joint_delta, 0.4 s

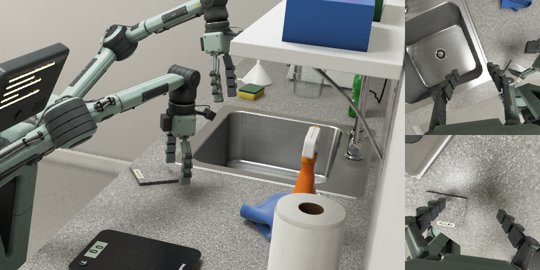R joints 126 -9 -99 64 -51 93 -145, 481 175 945, 0 0 -100, 58 -81 0, 116. L joints -24 130 53 72 -56 103 -172, 532 379 1100, 24 -11 -97, -18 -98 7, 70. Torso joints 200. Camera 929 -1228 1623, -25 90 -36, 95 30 7

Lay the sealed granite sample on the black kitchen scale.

R503498506513502496512500
